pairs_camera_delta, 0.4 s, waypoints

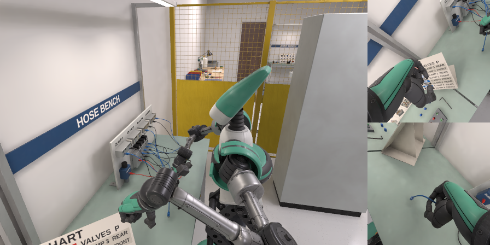R -65 367 1076, 11 97 22, -94 18 -30, 0, tips 17 41 106, 20 49 107, 7 45 63, -10 43 56, -22 42 51. L -121 289 604, 0 92 40, 81 24 -54, 10, tips 18 -29 106, 18 -65 107, 6 -43 74, -10 -40 65, -21 -39 59. Base. Camera 886, -1 -92 -40

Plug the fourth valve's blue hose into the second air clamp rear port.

R: position x=-13 y=+59 z=-1 rotation rx=-0.4 ry=+4.0 rz=+4.1 grip=+1 thumb thumb_x=+4 thumb_y=+20 thumb_z=-14 index index_x=+5 index_y=-18 index_z=-15 ring ring_x=+0 ring_y=-1 ring_z=+0 little little_x=+0 little_y=+0 little_z=+1 | L: position x=+0 y=+0 z=+0 thumb thumb_x=+0 thumb_y=+1 thumb_z=+0 index index_x=+0 index_y=+0 index_z=+0 middle middle_x=+0 middle_y=+0 middle_z=+0 ring ring_x=+0 ring_y=+0 ring_z=+0 little little_x=+0 little_y=+0 little_z=+0 | base forward=+0 left=+0 turn_left=+0.0
